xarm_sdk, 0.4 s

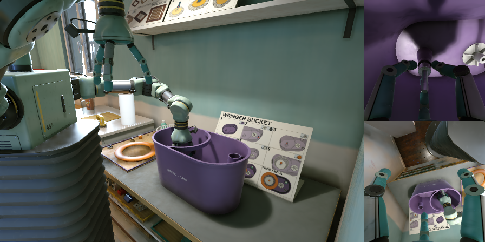R 361 -128 1280, 0 0 -100, 0 100 0, 142, tips 0 -82 147, 71 41 147, -71 41 147. L 524 162 902, 0 0 -100, 95 -31 0, 35, tips 0 26 146, 22 -13 146, -22 -13 146. Base. Camera 511 -655 1332, 2 96 -29, 100 -2 -1
right.set_servo_cartesian([361.1, -128.1, 1279.9, 179.9, -0.2, 179.9])
right.set_gripper_position(850)
right.move_thumb(0.0, -81.8, 146.7)
right.move_index(70.8, 40.7, 146.7)
right.move_middle(-70.7, 40.7, 146.7)
left.set_servo_cartesian([524.3, 161.6, 902.0, -179.8, 0.1, 71.7])
left.set_gripper_position(211)
left.move_thumb(0.0, 25.5, 146.3)
left.move_index(21.9, -12.9, 146.2)
left.move_middle(-22.4, -13.0, 146.4)
base.move(0.0, 0.0, 0.0)

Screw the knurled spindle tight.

right.set_servo_cartesian([361.1, -128.2, 1280.0, 179.9, -0.2, 179.9])
left.set_servo_cartesian([524.6, 161.4, 903.3, -179.8, -0.1, 136.5])
left.move_thumb(0.0, 24.9, 146.2)
left.move_index(21.5, -12.7, 146.1)
left.move_middle(-21.9, -12.3, 146.4)
